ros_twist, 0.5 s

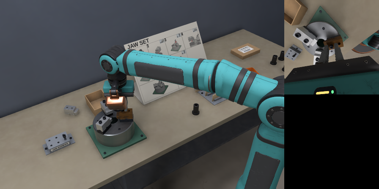R 579 90 149, 0 0 -100, -78 -62 0, 19. Camera -68 611 858, 56 -55 -62, -74 -67 -7

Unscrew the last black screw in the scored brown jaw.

twist: {linear: {x: 0.001, y: -0.001, z: -0.001}, angular: {x: 0.00, y: -0.01, z: -2.05}}
gripper: {position: 0.019}
